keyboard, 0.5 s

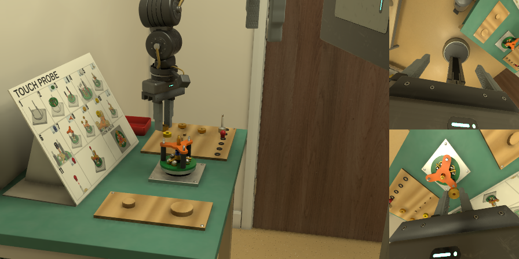R -67 463 1302, 0 100 -1, -64 0 -77, 25. L 114 140 876, 0 100 0, -18 0 98, 110. Camera 592, 1 34 94, 100 -3 0

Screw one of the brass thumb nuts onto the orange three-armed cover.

R> d1 f11 x10
